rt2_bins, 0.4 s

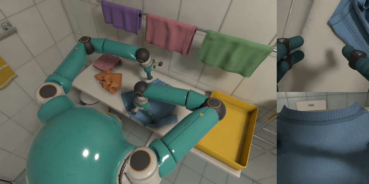R 339 -37 877, 0 0 -100, -6 100 0, 126, tips 0 -74 146, 12 73 147, -12 73 147. L 589 62 957, 46 2 -89, -80 -42 -43, 54, tips 0 36 145, 12 -35 147, -12 -35 147. Base. Camera -22 -296 1667, 48 37 -79, 59 -81 -2

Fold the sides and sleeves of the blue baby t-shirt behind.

0 128 128 128 128 128 128 0 128 128 128 128 128 128 128 128 128 128 113 127 104 126 173 130 128 130 128 128 125 128 128 126 128 128 128 128
